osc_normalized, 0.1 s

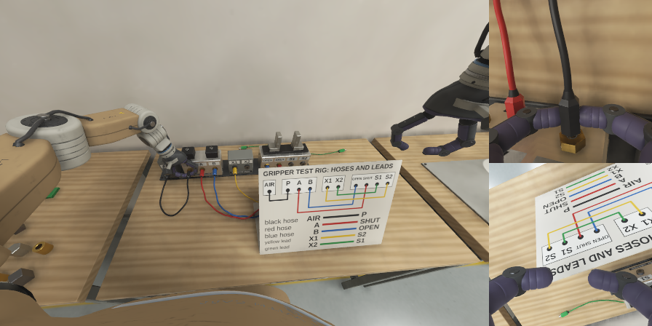R 423 -322 1202, 0 0 -100, 18 98 0, 29, tips 0 -23 130, 0 23 131. L 497 313 899, 5 -31 -95, -21 93 -31, 9, tips 0 13 128, 0 -12 129. Base. Camera 97 13 1455, 67 11 -73, 15 -99 0

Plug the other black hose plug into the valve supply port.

[0.000, 0.000, 0.000, 0.000, 0.000, 0.000, 0.53, 0.000, 0.000, 0.000, 0.000, 0.000, 0.000, 0.003, 0.001, 0.003, 0.000, 0.000, 0.000, 1.00, 0.000, 0.000, 0.000, 0.000, 0.000, 0.000, 0.000, 0.000, 0.000]
